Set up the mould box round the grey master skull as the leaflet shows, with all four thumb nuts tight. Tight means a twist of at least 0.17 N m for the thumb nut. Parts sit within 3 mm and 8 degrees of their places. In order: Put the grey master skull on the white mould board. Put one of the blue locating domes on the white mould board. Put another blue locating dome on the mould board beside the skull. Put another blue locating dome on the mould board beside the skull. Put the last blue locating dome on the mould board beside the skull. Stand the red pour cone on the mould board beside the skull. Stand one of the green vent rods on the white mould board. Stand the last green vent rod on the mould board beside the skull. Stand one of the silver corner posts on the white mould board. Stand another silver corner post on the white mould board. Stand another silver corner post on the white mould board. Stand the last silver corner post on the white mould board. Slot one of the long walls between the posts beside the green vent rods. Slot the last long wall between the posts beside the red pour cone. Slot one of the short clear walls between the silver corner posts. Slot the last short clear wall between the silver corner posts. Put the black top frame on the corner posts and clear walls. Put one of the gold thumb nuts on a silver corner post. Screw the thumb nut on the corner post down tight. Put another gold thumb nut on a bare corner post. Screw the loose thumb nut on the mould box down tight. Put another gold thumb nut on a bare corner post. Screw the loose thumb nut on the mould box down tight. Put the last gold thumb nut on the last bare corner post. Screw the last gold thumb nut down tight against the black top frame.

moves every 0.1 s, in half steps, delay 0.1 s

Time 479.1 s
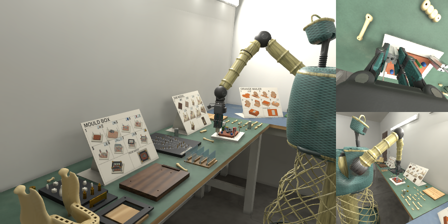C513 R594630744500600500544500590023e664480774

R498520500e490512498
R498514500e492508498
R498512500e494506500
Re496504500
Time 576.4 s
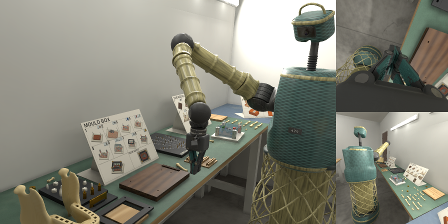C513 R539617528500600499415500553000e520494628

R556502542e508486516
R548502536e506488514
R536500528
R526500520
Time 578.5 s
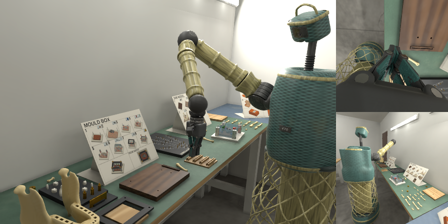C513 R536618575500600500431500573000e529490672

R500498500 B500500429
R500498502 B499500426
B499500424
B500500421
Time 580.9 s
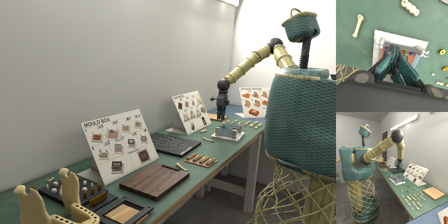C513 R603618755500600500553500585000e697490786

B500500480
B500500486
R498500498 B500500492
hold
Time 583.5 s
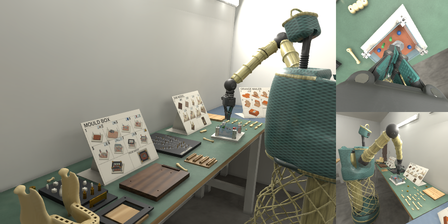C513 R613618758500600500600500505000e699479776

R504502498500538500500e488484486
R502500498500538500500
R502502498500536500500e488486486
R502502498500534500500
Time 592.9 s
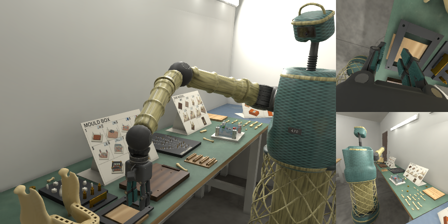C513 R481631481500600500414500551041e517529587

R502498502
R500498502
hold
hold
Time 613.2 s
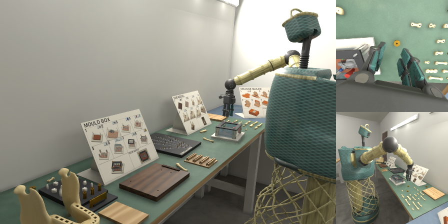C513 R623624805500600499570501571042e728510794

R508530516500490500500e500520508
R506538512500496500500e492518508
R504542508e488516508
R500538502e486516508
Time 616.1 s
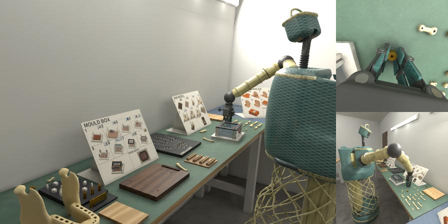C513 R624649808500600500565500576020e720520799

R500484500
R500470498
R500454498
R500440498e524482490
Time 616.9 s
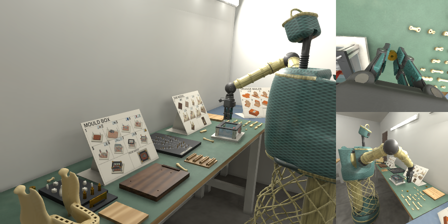C513 R624628808499600500564500577020e728514795

R492464484500478498500e504488494
R490474480500466500500e502496498
R490480472500454500500e500498500
R488482468500446500500e496496500
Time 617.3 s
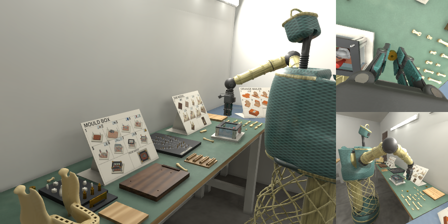C513 R622621804500600500548500588020e730511794

R484486466500442500500e492498500
R484490466500442500500e490498500
R486494466500442500500e490502502
R486494466500440500500e490506504
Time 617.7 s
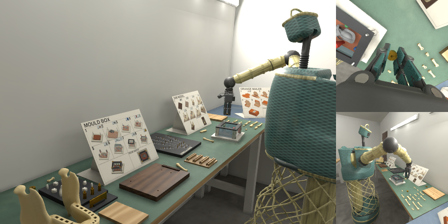C513 R619618797500600500506500600020e728510794

R486498466498442500500e488506504
R484498466498442500500e486504504
R486500466500442500500e486500502
R486500466500442500500e484502502
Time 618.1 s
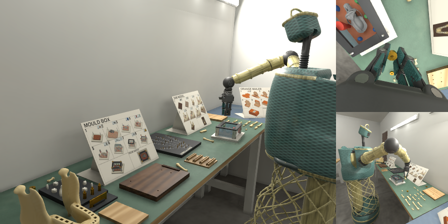C513 R615618789500600500456500590020e724511795

R486500466500444500500e486506504
R484500466500444500500
R486502466498450500500
R488502468498456500500
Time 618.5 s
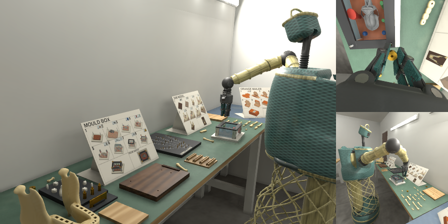C513 R612619782501600500424501565020e720511795

R488502474500464502500
R490502478500472502500e488504502
R494504484500482500500e488506502
R496506490500488500500e492504502
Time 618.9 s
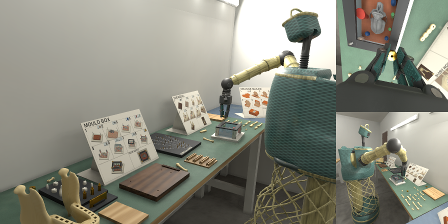C513 R610619777500600500411500546020e717511796

R498504494500494500500e496504502
hold
hold
hold
hold
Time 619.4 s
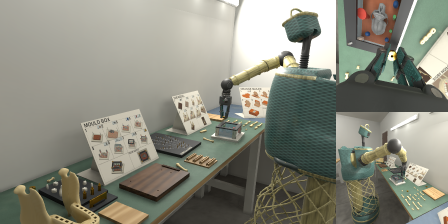C513 R610620776500600500410500544020e717512796

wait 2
R500500502
R502504504
R504506506
R504504508
R502504508
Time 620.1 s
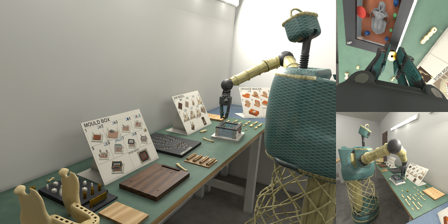C513 R611621778500600500410500544020e718513796

R502504508
R504506508
R504506506
R502508502
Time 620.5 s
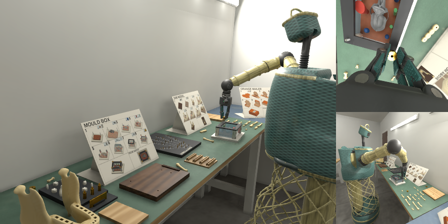C513 R611622779500600500410500544020e718513796

R500510498
R498512498
R498510498
R500510500
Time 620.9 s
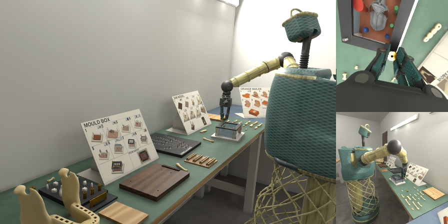C513 R612624780500600500410500544020e718514797

R500512500
R500512500
R500508500
R500500500
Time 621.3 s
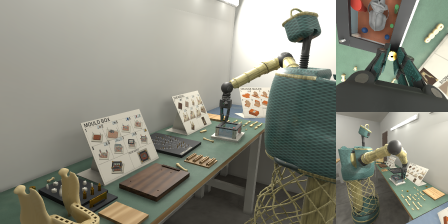C513 R612626779500600500410500544020e717514797

hold
hold
hold
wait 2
R498500502500542500500
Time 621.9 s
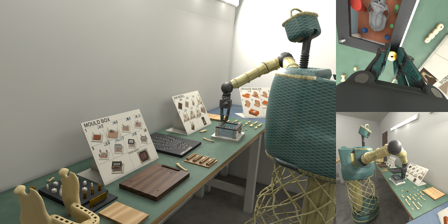C513 R612626779500600500410500544020e717514797

R498502502500586500500e490484494
R498502500502604500500e490484494
R498502500502604500500
R500502502500604500500e488480492
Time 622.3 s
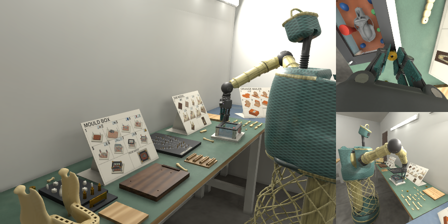C513 R612626779500600500460500592019e715510796

R500502502500606500500e488482492
R498504500502606500500e486480492
R498504500502604500500
R498504500500604500500e484476490
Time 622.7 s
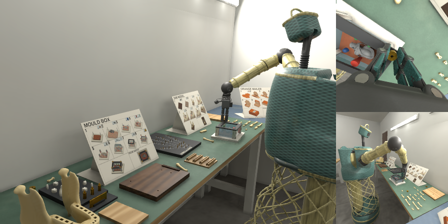C513 R612626779500600500528500596019e713507794

R498504500500604500500
R498504500502604500500e482474488
R498504500500604500500
R498504500500606500500e480474486
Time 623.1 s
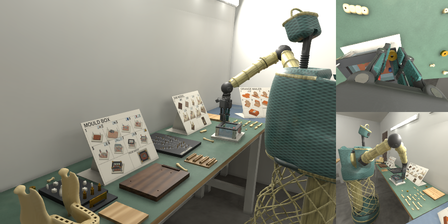C513 R612626779500600500587500549019e710502792

R498504500502604500500
R498504500502604500500e474466480
R498504500500604500500
R498504500500606500500e470462476
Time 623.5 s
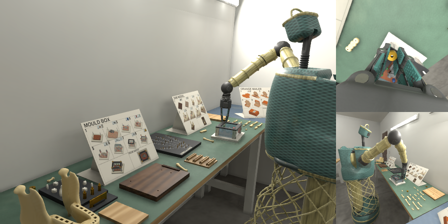C513 R612626780500600500593500463019e704493787

R498504500502606500500e464460474
R498504500502604500500
R498504500502598500500e460460468
R498504500502560500500
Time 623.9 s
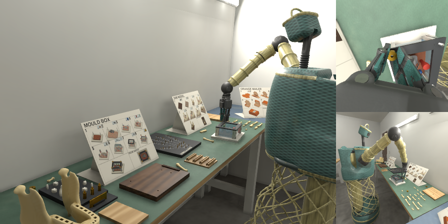C513 R612626780500600500541500409019e697484781

R498504500500522500500
hold
hold
R498500500
hold
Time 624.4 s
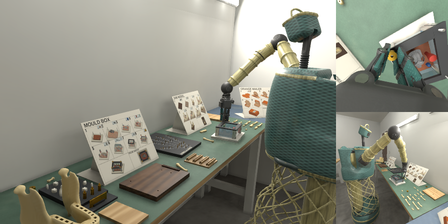C513 R612626780500600500532500405019e695483780

hold
hold
R500500500
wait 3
R500500500500500500514
R498502500500498500511e490494494
R498504500500492500500e482486488
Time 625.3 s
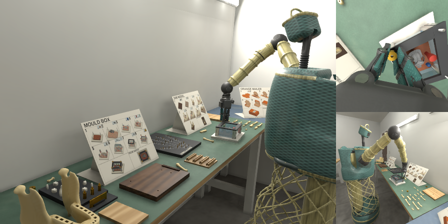C513 R612627780500600500533500405023e696483780

R498500498500462500500e494496496
R500498498500430500500
R502498500500410500500e536534528
R502498500500398500500e542544534
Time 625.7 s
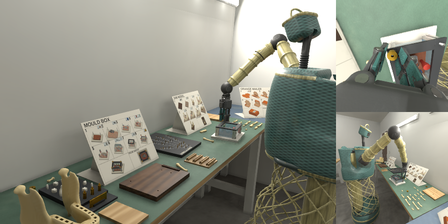C513 R612627780500600500565500424031e695483780

R500498500500394500500e540544534
R498500500500392500500
R498500500500394500500e528540526
R500500498500396500500
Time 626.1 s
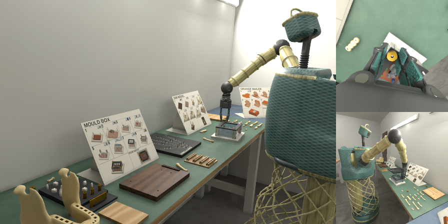C513 R611626780500600500600500504031e705494788

R502500498500396500500e526536520
R500500500500396500500
R498500500500398500500e520532516
R498498498500398500500e518532516
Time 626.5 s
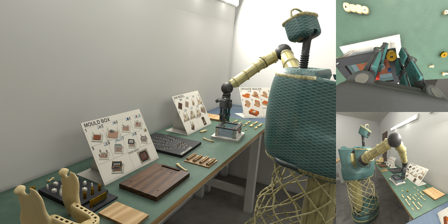C513 R611626780500600500568500574031e710502792

R500500498500398498500
R500500500500396500500e514526512
R500500498500396500500
R502500498500398500500e514526510
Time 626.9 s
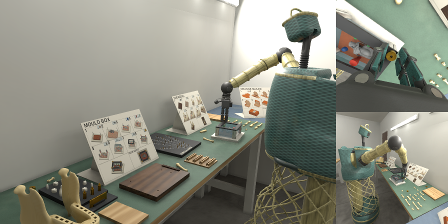C513 R611626780500600500506500600031e712506794

R500498500500398500500
R500500500500398500500e510522508
R498500498500396500500e508522508
R500500498500396498500e508522508
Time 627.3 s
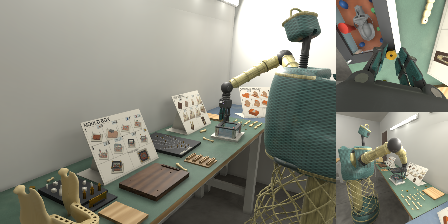C513 R612627780500600500434500575031e715511796

R500498500500398500500
R500498500500398500500e508518506
R500500498500398500500
R498500498498396500500e506518506
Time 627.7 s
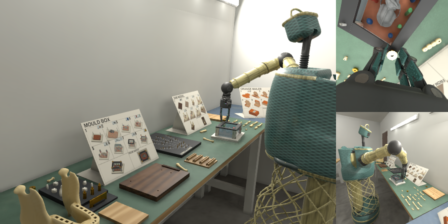C513 R612626780500600500400500497031e717515797

R498500500500396500500
R500500500500396500500e506516504
R500500498500398500500
R500500498500398500500e508518506
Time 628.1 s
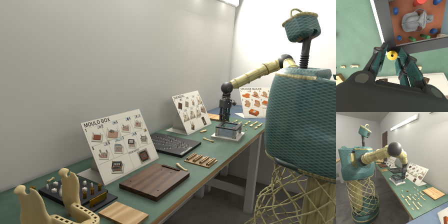C513 R612627780500600500425500434031e718518798

R500498498500398500500
R500500500500420500500
R500500500500462500500
hold
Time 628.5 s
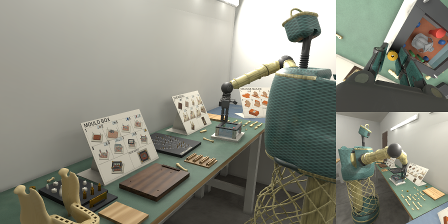C513 R612627780500600500480500402031e719520799

hold
hold
R500500498500500500469
R500500498500508500500
R500500498500544500500e498500500
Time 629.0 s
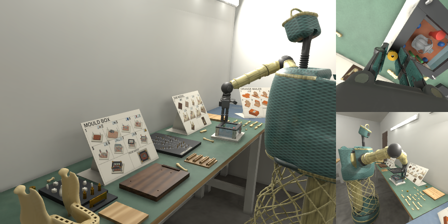C513 R612627779500600500478500402020e719520799

R498498500500582500500
R498498500500600500500e494490496
R498498500500604500500
R500498500500604500500e496488496
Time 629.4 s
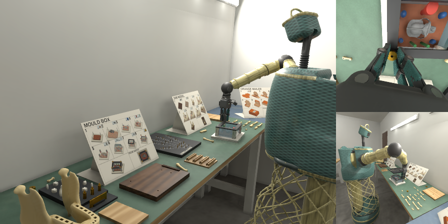C513 R612627780500600500421500439019e719518798

R500498500502602500500
R500498500502604500500e492482494
R498498500500604500500e482468488
R498500500500604500500e458422470
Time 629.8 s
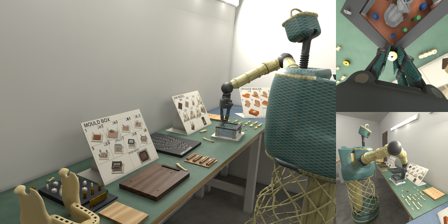C513 R612627780500600500401500513019e717514797

R498498500502604498500
R498498500502604498500
R498498500502604500500
R500498500500602500500
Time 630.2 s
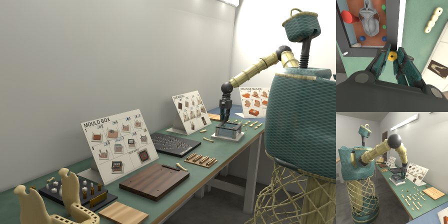C513 R612627780500600500432500573019e711503792

R498498500500604500500e476466480
R498498500502604500500e476466480
R498498500502606500500
R498500500500608500500e468460474
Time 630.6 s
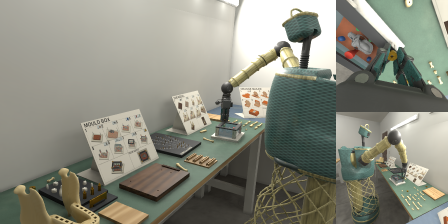C513 R612627780500600500504500600019e706495788

R498500500502608498500e464460472
R498500500502610498500
R498500500500610500500e456454462
R498500498502608500500e454454460
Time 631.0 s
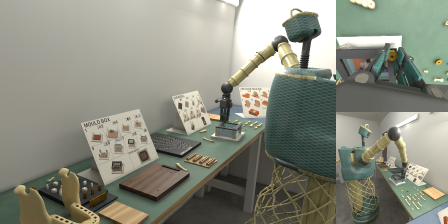C513 R612627780500600500576500564019e698486782

R498500498502610500500
R498500498500610500500e442452450
R498500498500608498500
R498500498500608498500e436460444
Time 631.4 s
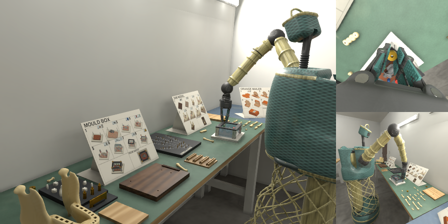C513 R612627780500600500599500487019e687476772

R498500498502610498500e436464444
R498500498502608498500
R498500498502608500500
R498500498502592500500e444480450
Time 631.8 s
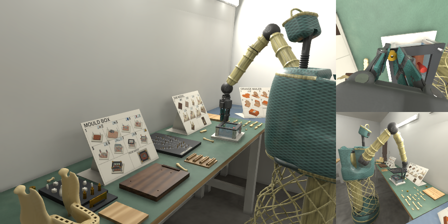C513 R612627780500600500557500418019e674468761

R498500498500550498500
hold
R498500498500500500500
hold
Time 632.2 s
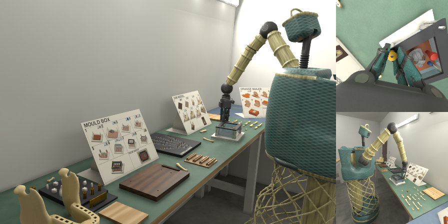C513 R612627780500600500528500404019e666465754

hold
R498500498500500500500
hold
hold
